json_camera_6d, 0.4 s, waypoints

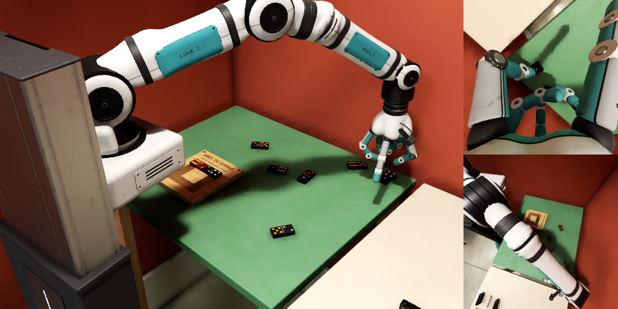R 417 16 1251, 4 84 53, -69 -36 62, 39, tips 0 -28 133, 113 -36 129, 16 22 133, -17 23 133, 21 7 103. Base. Camera 1535, -3 -85 -53
{"arm": {"position": [0.417, 0.016, 1.251], "rotation": [-0.720, 0.393, -0.572, -0.693, -0.364, 0.622], "gripper": 0.039, "thumb": [0.000, -0.028, 0.133], "index": [0.113, -0.036, 0.129], "middle": [0.016, 0.022, 0.133], "ring": [-0.017, 0.023, 0.133], "little": [0.021, 0.007, 0.103]}, "base": [0.000, 0.000, 0.000]}

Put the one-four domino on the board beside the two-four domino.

{"arm": {"position": [0.434, 0.043, 1.291], "rotation": [-0.720, 0.393, -0.572, -0.693, -0.364, 0.622], "gripper": 0.040, "thumb": [0.000, -0.028, 0.133], "index": [0.112, -0.036, 0.130], "middle": [0.016, 0.022, 0.133], "ring": [-0.017, 0.023, 0.133], "little": [0.021, 0.007, 0.100]}, "base": [0.000, 0.000, 0.000]}
